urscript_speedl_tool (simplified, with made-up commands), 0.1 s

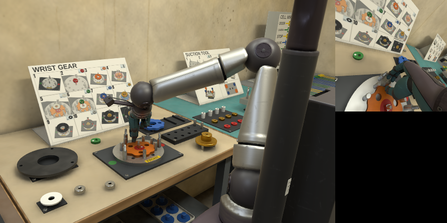R -99 439 937, -6 99 8, -11 -9 99, 17, tips 15 30 125, 24 63 126, 7 63 126, -10 41 63, -22 40 56. Base. Camera 1338, 2 34 94, 100 -5 0

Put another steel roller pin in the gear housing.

speedl(in_tool([0.000, 0.006, -0.045, 0.00, 0.00, 0.00]), a=5)
rq_move(212)
set_thumb([0.000, 0.000, 0.000])
set_index([0.000, 0.000, 0.000])
set_middle([0.000, 0.000, 0.000])
set_ring([0.001, 0.001, 0.014])
set_little([-0.001, 0.001, 0.014])
set_base([0.000, 0.000, 0.00])
